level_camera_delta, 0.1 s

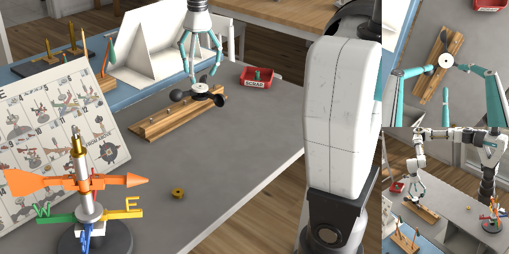R 19 587 1181, 0 100 -1, 71 -1 -71, 75, tips 0 -44 200, 38 22 200, -38 22 200. Base. Camera 1462, 0 55 83, 100 0 0

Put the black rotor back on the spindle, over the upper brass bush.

R510525524501498500501t500500500i500500500m500500500 B500500500
